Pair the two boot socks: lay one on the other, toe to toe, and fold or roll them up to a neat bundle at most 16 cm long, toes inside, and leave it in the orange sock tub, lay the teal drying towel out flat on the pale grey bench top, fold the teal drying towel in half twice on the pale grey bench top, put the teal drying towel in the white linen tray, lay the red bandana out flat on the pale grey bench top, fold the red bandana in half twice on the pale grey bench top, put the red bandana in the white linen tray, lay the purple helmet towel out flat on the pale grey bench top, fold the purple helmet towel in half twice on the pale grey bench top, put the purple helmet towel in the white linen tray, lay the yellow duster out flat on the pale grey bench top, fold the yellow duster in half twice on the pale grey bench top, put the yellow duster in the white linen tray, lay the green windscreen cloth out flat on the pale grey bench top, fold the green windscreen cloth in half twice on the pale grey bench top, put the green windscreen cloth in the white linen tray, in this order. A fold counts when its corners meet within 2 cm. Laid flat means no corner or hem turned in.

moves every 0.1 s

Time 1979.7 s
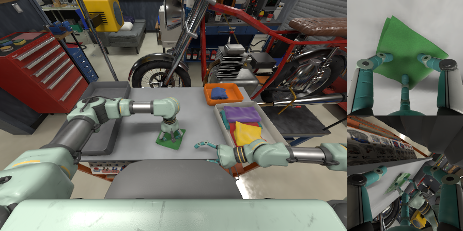C552 R528636292418557511444418508088t500448647i545526647m455526647e635571266 L493649330500600501422501437061t500538646i533481646m467481646e423584319 E500552

L499500490500523500500t500500501i501500501
L499500490500523500500e500507497
L499500490500523500500e500508496
L499501490500524500500
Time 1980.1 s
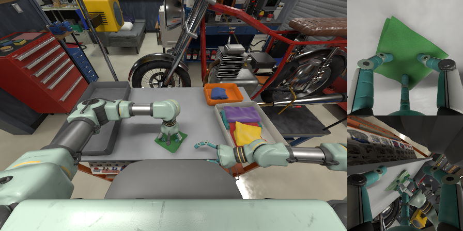C552 R528636292418557511444418508088t500448647i545526647m455526647e635571266 L493649327501600500409501459060t500538647i533481647m467480646e423585318 E500552

L499501489500524501500
L499501489500523501500
L499501488500523501500i502500500
L499501488500523500500
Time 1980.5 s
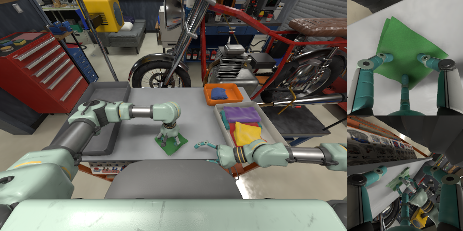C552 R528636292418557511444418508088t500448647i545526647m455526647e635571266 L493650324500600500402500480060t500538647i532481647m467480646e423587318 E500552

L499501488500523500500m500500501
L499501487500523500500
L499501487500523500500
L499501486500524500500e501508497
